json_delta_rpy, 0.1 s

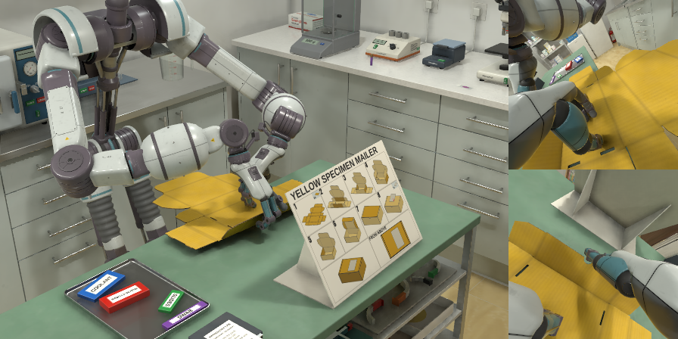R 705 -59 925, -26 -4 -96, 96 -4 -26, 0, tips 83 118 99, 33 101 130, 6 106 138. L 616 55 907, 1 -5 -100, -5 100 -5, 40, tips 22 -28 153, 29 -89 155, 5 -88 155. Base. Camera 1962 -1328 1905, -63 65 -42, 72 69 -2

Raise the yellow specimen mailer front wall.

{"right": {"position": {"x": -3.0, "y": 1.0, "z": 1.8}, "index": {"index_x": -0.2, "index_y": -1.2, "index_z": 0.0}}, "left": {"grip": 0.36, "middle": {"middle_x": -0.1, "middle_y": -1.0, "middle_z": -0.5}}}
